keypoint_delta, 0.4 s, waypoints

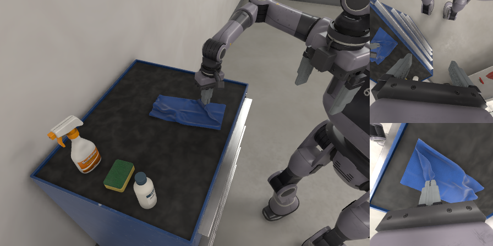R 60 647 687, -10 99 -5, -89 -11 -45, 2. L 281 368 405, 0 100 0, 39 0 -92, 94. Camera 1595, -2 75 66, 100 3 0

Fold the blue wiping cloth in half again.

R515490508491498494499498498 L500500500500500500500500500
